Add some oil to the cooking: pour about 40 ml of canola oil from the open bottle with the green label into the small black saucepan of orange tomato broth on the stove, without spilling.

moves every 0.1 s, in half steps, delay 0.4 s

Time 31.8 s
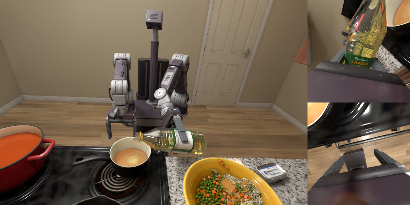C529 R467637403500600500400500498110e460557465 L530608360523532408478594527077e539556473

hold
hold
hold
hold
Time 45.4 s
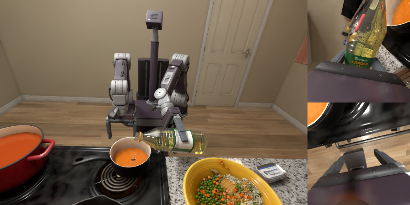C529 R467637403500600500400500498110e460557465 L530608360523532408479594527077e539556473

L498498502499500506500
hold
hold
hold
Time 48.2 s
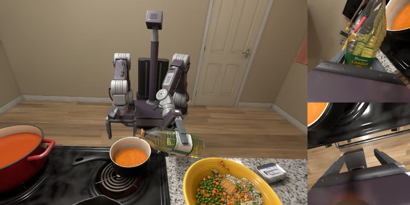C529 R467637403500600500400500498110e460557465 L529610359518533407465590526077e540556473

L496496503499500510500
L498494502498498512500
L499494504496500513500
L501494504496500513500
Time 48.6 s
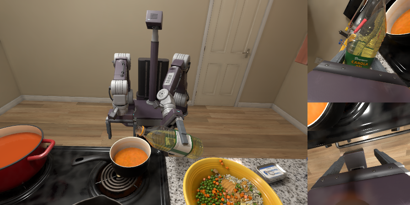C529 R467637403500600500400500498110e460557465 L528610359515534407457587524077e541556474

L501494504496500515500
L503492504494498517500
L505490503494498517500
L507490503494498517500
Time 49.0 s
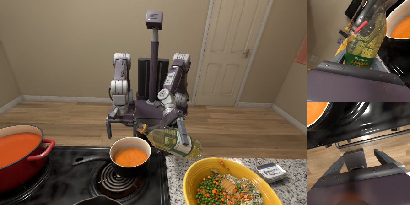C529 R467637403500600500400500498110e460557465 L527610359512533407449583523077e541555474

L507490503494500517500
L507490503492500517500
L508490503493498519500
L508490503495498519500
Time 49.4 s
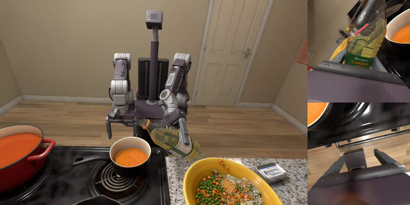C529 R467637403500600500400500498110e460557465 L528610359509531405439577520077e542555474

L508490503495498519500
L510490503495496519500
L510490503495496519500
L508490503495498519500
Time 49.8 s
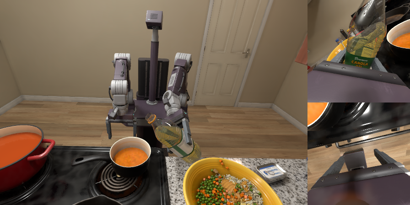C529 R467637403500600500400500498110e460557465 L529609359505528404429568516077e543555475

L508492503495498519500
L508494503497498519500
L508494503497498519500
L508494503497498521500
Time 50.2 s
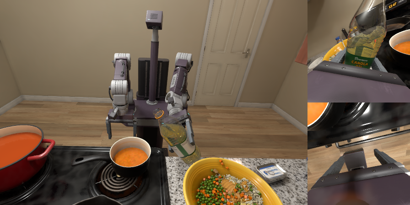C529 R467637403500600500400500498110e460557465 L531607359503525403419557512077e544555475

L508494503497496521500
L508494503495496521500
L508496503495496521500
L510496503497498521500
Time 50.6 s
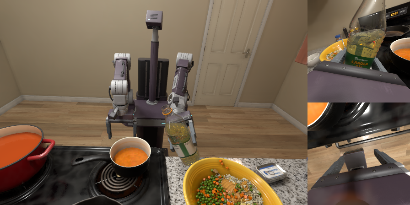C529 R467637403500600500400500498110e460557465 L533607358501522403411545510077e545555475

L510494503499498520500
L508494503499496518500
L508496503499496518500
L507498503498498516500
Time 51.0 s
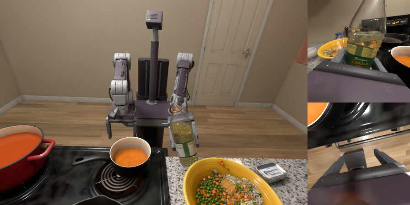C529 R467637403500600500400500498110e460557465 L534607358500519402405530506077e546555475

L506496501498498514500
L506496501498498512500
L506498501499498510500
L507504503499498508500
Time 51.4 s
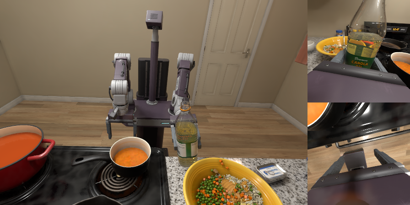C529 R467637403500600500400500498110e460557465 L536607358499519402401516504077e547555475

L504506501499498506500
L502508502499500506500
L502508502501500506500
L502510502
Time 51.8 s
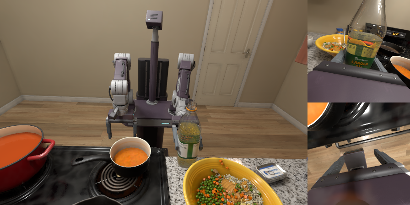C529 R467637403500600500400500498110e460557465 L537607358498517402400507503077e547555474

L502508502
L500508502498500500500
L500508502
L500506502
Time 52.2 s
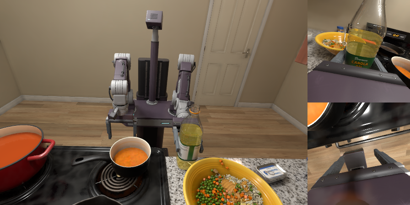C529 R467637403500600500400500498110e460557465 L538610357498517402400501502077e547556472

L500504502
L500502502
L499500504
L499498504
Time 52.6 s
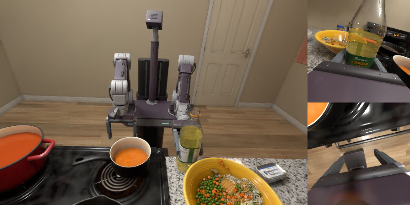C529 R467637403500600500400500498110e460557465 L539613357498517401400501502077e547556469

hold
hold
L500498502500500500533
hold
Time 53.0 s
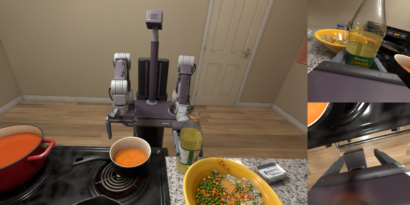C529 R467637403500600500400500498110e460557465 L539615357498517401400501502077e546557468

hold
hold
hold
hold
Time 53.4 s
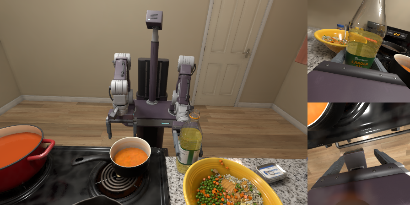C529 R467637403500600500400500498110e460557465 L539615357498517401400501502077e546557468

L501500506
L500500514
L500496526
L500492540
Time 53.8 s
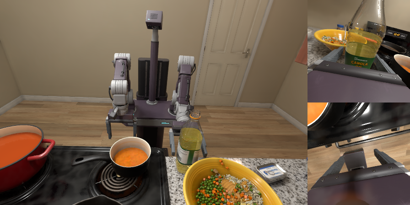C529 R467637403500600500400500498110e460557465 L539614357498517401400501502110e546557468

L501488550
L500482557
L501474559
L501466561
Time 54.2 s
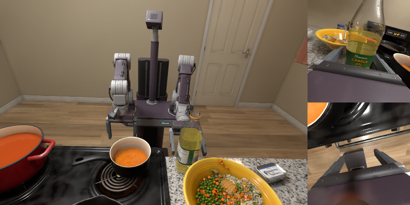C529 R467637403500600500400500498110e460557465 L539615359498517401400501502110e547556470

L502460556
L503456548
L506456540
L505456532
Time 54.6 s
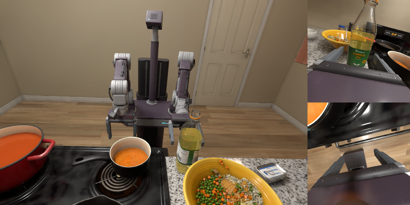C529 R467637403500600500400500498110e460557465 L539611371498517401400501502110e548553481

L503464522
L502476514
L501486508
hold
